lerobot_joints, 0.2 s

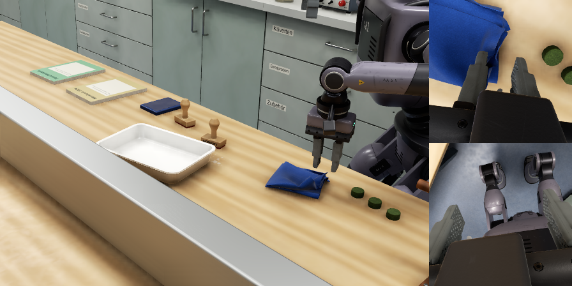R joints 135 -4 -93 71 -45 98 -103, 335 65 322, 0 0 -100, 0 -100 0, 94. L joints 37 97 -41 113 98 -85 -96, 320 461 64, -3 -7 -100, -91 41 0, 30. Torso joints 270. Camera 561 1562 610, 1 -91 -42, -100 -3 4
{"right_j1.pos": 135.1, "right_j2.pos": -4.5, "right_j3.pos": -93.5, "right_j4.pos": 71.1, "right_j5.pos": -45.1, "right_j6.pos": 97.8, "right_j7.pos": -102.6, "right_grip.pos": 100, "left_j1.pos": 37.5, "left_j2.pos": 96.8, "left_j3.pos": -41.1, "left_j4.pos": 113.0, "left_j5.pos": 98.2, "left_j6.pos": -85.1, "left_j7.pos": -95.9, "left_grip.pos": 32, "t1.pos": 269.8}

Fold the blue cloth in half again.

{"right_j1.pos": 135.0, "right_j2.pos": -4.5, "right_j3.pos": -93.5, "right_j4.pos": 71.1, "right_j5.pos": -45.1, "right_j6.pos": 97.8, "right_j7.pos": -102.6, "right_grip.pos": 100, "left_j1.pos": 36.9, "left_j2.pos": 97.0, "left_j3.pos": -42.0, "left_j4.pos": 113.8, "left_j5.pos": 97.7, "left_j6.pos": -83.5, "left_j7.pos": -95.3, "left_grip.pos": 32, "t1.pos": 269.8}
